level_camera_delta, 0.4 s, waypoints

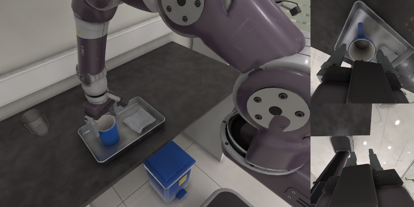R 423 397 792, 0 100 -1, 65 0 76, 40. L -217 507 463, -9 99 5, 47 0 88, 94. Camera 609, -5 68 73, 100 7 0

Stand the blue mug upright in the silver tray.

R500500500500500500500 L532428477500500500500
